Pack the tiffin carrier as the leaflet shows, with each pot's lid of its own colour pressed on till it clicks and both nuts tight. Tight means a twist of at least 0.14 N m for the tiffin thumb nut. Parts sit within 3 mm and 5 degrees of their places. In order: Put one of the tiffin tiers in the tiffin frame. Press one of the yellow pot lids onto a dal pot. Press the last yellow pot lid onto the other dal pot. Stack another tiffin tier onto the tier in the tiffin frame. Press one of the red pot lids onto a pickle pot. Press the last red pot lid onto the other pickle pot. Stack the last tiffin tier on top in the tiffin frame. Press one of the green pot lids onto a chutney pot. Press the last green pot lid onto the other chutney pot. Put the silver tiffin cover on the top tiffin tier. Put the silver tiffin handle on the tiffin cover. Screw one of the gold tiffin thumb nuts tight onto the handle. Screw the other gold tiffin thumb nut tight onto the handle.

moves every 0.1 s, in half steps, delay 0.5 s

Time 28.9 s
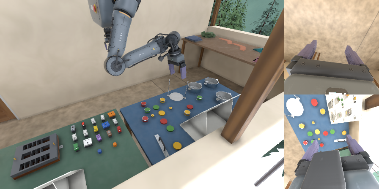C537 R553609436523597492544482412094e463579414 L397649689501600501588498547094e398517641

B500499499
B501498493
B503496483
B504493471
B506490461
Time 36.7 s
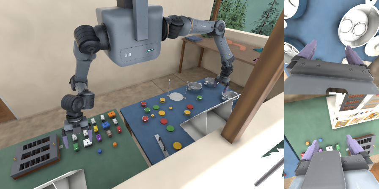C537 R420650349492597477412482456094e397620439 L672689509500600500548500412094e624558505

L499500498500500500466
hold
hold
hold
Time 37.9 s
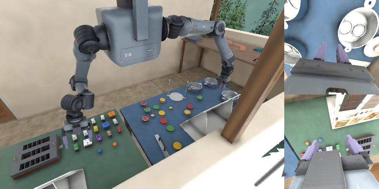C537 R420650349492597477412482456094e397620439 L675686511500600500548500413034e623557507

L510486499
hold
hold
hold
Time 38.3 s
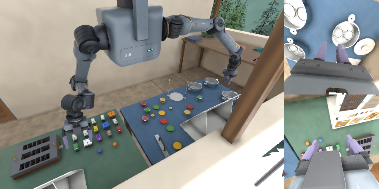C537 R420650349492597477412482456094e397620439 L685671513501600500549500413034e623554509

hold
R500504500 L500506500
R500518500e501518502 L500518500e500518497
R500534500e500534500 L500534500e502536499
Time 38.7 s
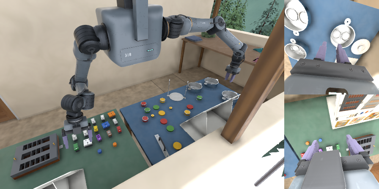C537 R420650349492597477412482456094e397620439 L687668513500600500549500413034e623554508

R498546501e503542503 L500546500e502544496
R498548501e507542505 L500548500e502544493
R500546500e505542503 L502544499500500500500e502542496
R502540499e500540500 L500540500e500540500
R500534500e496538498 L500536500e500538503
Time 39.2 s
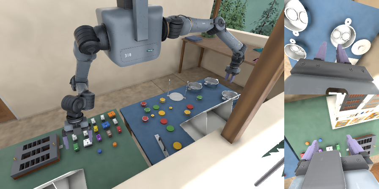C537 R420653349492597477412482456094e398624439 L687671513500600500549500413034e623558508

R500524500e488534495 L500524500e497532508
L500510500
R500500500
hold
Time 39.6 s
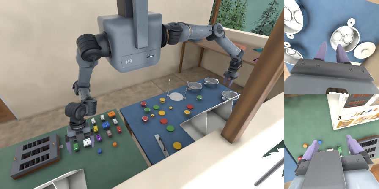C537 R420663349492597477412482456094e399633440 L687682513500600500549500413034e624568507

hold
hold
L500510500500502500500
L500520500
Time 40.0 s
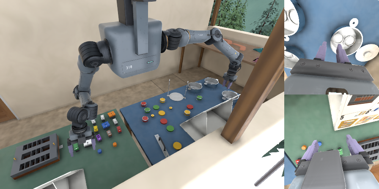C537 R420667349492597477412482456094e397638439 L687686513500600500548500413034e623572508

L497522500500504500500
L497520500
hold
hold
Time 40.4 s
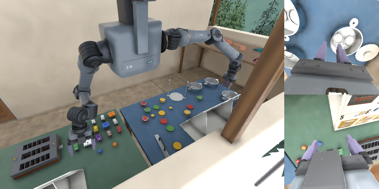C537 R420667349492597477412482456094e397637439 L687686513500600500548500413034e624572507

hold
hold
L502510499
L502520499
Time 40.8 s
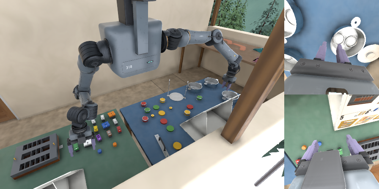C537 R420667349492597477412482456094e397637439 L687690513500600500547500412034e624574505

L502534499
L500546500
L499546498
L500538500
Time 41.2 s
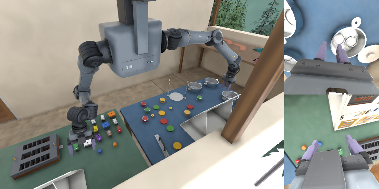C537 R420667349492597477412482456094e397637439 L687691513500600500547500412034e624574505

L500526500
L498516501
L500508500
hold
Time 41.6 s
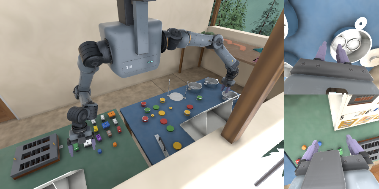C537 R420667349492597477412482456094e397637439 L687700513500600500546500411034e625581499

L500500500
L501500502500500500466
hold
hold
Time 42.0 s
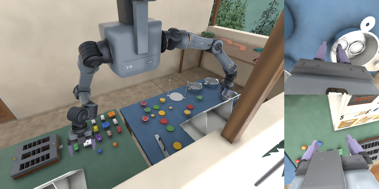C537 R420667349492597477412482456094e397637439 L687704513500600500547500412034e625585498

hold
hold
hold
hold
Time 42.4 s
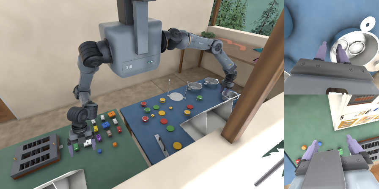C537 R420667349492597477412482456094e397637439 L687704513500600500546500411034e625586498

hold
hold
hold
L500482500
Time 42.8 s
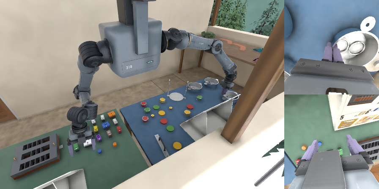C537 R420667349492597477412482456094e397637439 L687704513500600500547500411007e625586498

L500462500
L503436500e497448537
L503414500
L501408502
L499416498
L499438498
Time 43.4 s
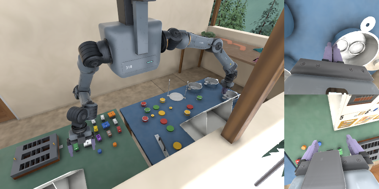C537 R420667349492597477412482456094e397637439 L687702513500600500547500411007e625584498

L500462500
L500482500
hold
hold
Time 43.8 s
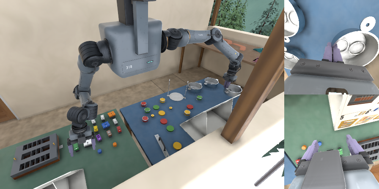C537 R420667349492597477412482456094e397637439 L687684513500600500546500411007e623572508

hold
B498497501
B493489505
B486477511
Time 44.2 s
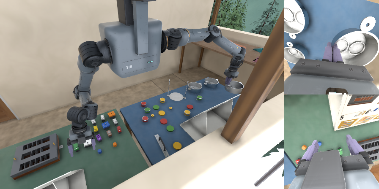C537 R420667349492597477412482456094e397637439 L687677513500600500546500411007e621568512

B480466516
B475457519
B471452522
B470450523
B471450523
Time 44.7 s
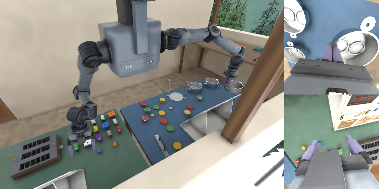C537 R418668349493597476412482455094e392637438 L683676515500600500547500412007e615569515

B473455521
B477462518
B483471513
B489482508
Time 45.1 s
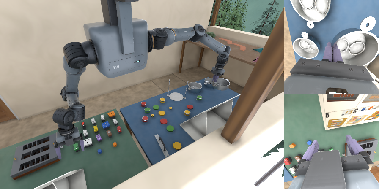C537 R401667346494597476415482450094e369637433 L655677529500600500553500415007e586568524

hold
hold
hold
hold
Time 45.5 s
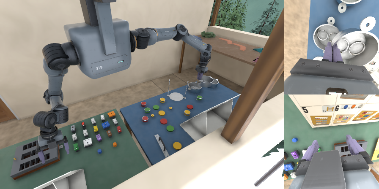C537 R387667342495597476418482445094e353637428 L630677539500600500558500418007e566568530

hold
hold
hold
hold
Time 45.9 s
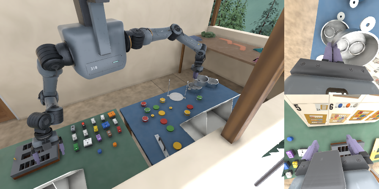C537 R383667341496597476419482444094e348637427 L624677541500600500559500419007e559568531

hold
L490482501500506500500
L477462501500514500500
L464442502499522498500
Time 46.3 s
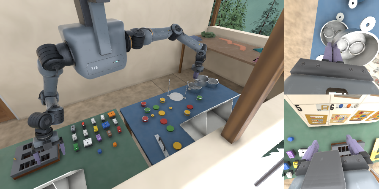C537 R384667341496597476419482444094e348637427 L624677541500600500559500419007e560568531

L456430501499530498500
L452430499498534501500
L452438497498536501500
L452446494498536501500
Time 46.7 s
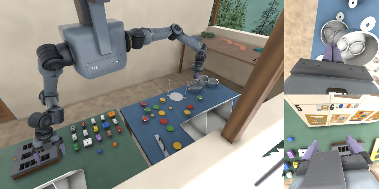C537 R384667341496597476419482444094e348637427 L623674541500600501556501417007e557566535

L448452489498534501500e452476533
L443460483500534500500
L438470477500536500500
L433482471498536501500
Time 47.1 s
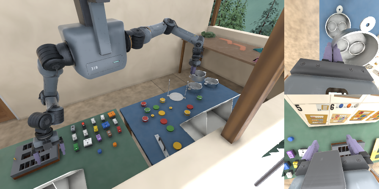C537 R384667341496597476419482444094e348637427 L613660541500600500535500406007e544557547

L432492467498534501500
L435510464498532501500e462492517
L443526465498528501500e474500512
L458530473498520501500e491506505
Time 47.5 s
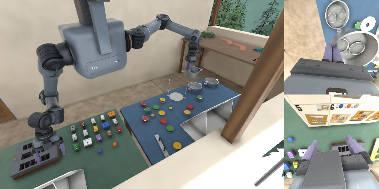C537 R384667341496597476419482444094e349637427 L601650538501600501508501400007e533551555

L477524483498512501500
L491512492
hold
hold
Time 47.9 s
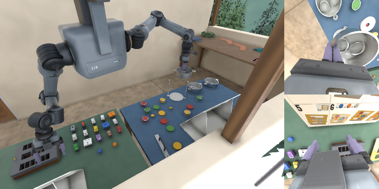C537 R384667341496597476419482444094e348637427 L586650531500600501482501402007e525549558

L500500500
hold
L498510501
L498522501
